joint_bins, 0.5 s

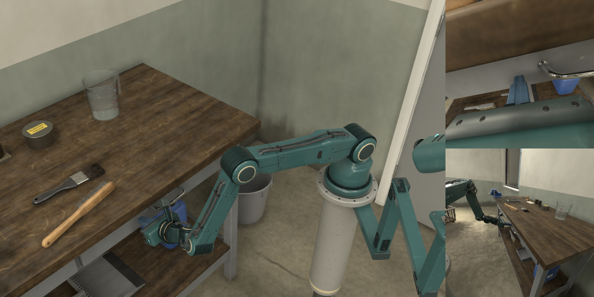R joints -24 76 84 62 -11 63, 612 3 39, 66 -66 -36, -71 -71 0, 0. Camera 411 976 1083, -4 -78 -62, -100 5 0

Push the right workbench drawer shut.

91 107 168 142 151 161 181
